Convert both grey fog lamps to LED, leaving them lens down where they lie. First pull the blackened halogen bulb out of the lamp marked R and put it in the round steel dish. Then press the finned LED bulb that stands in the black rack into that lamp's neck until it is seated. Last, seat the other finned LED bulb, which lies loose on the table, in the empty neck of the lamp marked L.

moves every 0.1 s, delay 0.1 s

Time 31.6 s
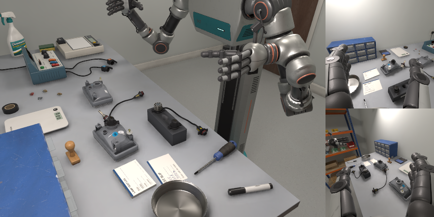C533 R462565564494507400400502506126t500425645i523574647m500574647r477574647e504633639 L541572423402507484485510598126t500576645i523426647m500426647r477426647e635633467

hold
Li500498499r500498499
Li500490495r500490495
Li500486493r500486493
Li500480489r500480489
Li500485491r500485491
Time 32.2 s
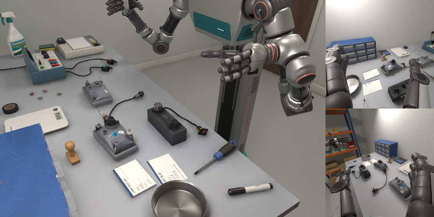C533 R462565564494507400400502506126t500425645i523574647m500574647r477574647e504633639 L541572422402507484485510598126t500576645i523415641m500426647r477415641e635633467

Li500487491r500487491
Li500492493r500492493
Li500494495r500494495
hold
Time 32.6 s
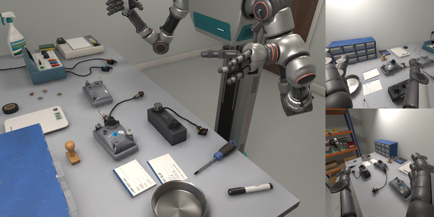C533 R462565564494507400400502506126t500425645i523574647m500574647r477574647e504633639 L541572422402507484485510598126t500576645i523400631m500426647r477400631e635633467

Ri500503499r500503499
Ri500511495r500511495
Ri500517491r500517491
Ri500519489r500519489
Ri500516489r500516489
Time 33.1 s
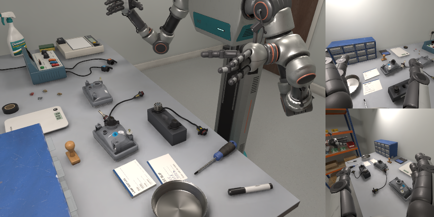C533 R462565564494507400400502506126t500425645i523583643m500574647r477583643e504633639 L541572422402507484485510598126t500576645i523397629m500426647r477397629e635633467

Ri500512491r500512491
Ri500508493r500508493
Ri500505496r500505496
Rt500501500 Lm500501500
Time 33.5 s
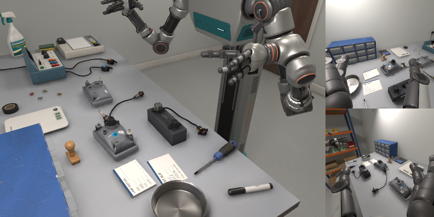C533 R462565564494507400400502506126t500424645i523600631m500574647r477600631e504633639 L541572422402507484485510598126t500576645i523397629m500426647r477397629e635633467

R501506487501501500500t500506500m500494500 L491503501499502496500t500494500m500506500
R502515467504502500500t500512500m500489500 L476508502499506490500t500488500m500512500
R503520454506503499500t500511500m500489500 L466511502498509487500t500489500m500512500
R503521451506503499500t500510499m500490499e499505478 L464512502498510486500t500490499m500511499
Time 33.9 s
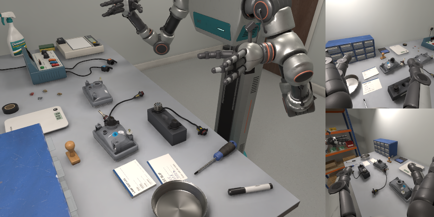C533 R463570555492511401400503508115t500433646i523603629m500565647r477603629e504634634 L534574424402516490492512599114t500567646i523397629m500435647r477397629e634628456

R503522452506503500500t500507499m500489499e500505475 L465512504498509485500t500493500m500511500
R503521453506503500500t500506500m500489500e500504475 L465511505498509485500t500494500m500512500
R504521453506503499500t500506500m500488500e500504474 L465511504497509485500t500494500m500512500
R504522452506503499500t500507500m500487500e500504472 L464512503497509485500t500493499m500512500
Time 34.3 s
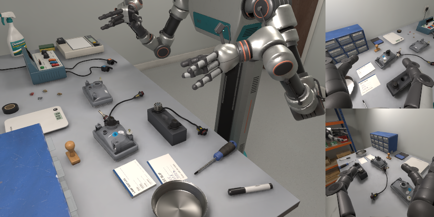C533 R463578536489518402401503512095t500441645i523603629m500553646r477603629e503636626 L520579425406534501507516599094t500560646i523397629m500447647r477397629e629620441

R503522451506503500500t500508500m500488500e501503470 L464512503498509485500t500492499m500512500
R503521452506503500500t500509500m500495500e502502469 L465512504498509485500t500492499m500512500e461476471
R503521453506503499500t500509500m500496500e503501468 L465511504498510485500t500491500m500512500e456479477
R503522452506503499500t500509500e504500468 L464511505498510486500t500490500m500506500e452481482
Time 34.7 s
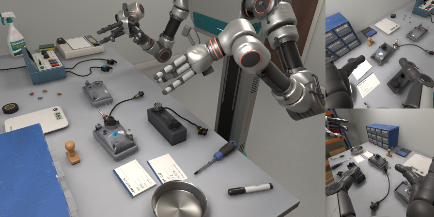C533 R465589512484528405401502517073t500449645i523603629m500540647r477603629e504637609 L503586428419557512526516595069t500551645i523397629m500464647r477397629e610606424

R503522452506503500500t500509500e505499467 L463511504497509486500t500490500m500505500e450482488
R504522452506503500500t500502500i500499501m500492500r500499501e505498467 L463512504497509486500t500491500m500504500e448483492
R504522452506504499500t500513498i500495504m500476495r500495504e506496467 L464512504498509486500t500489500e447483496
R503521452506504499500t500504500i500499500m500501500r500499500e506494466 L464512504498509485500t500488500e447482500
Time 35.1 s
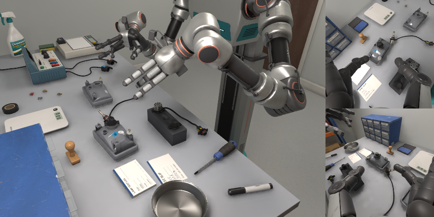C533 R466599491481536409402502522060t500457645i523602629m500535646r477602629e506636595 L487592430436574521542512590052t500540645i523397629m500470647r477397629e587598421

R503521452506503500500t500502500i500501499r500501499e506493466 L463511505497509486500t500492499i500502501m500514497r500502501e447480504
R504522452506503500500e506492466 L463512505497509486500t500499500i500501500m500501500r500501500e448479507
R503524453505503500500e507491469 L465518505497508487500t500499500i500499499m500499500r500499499
R501526454504502500500e497488476 L469528506497507489500t500498500m500494501
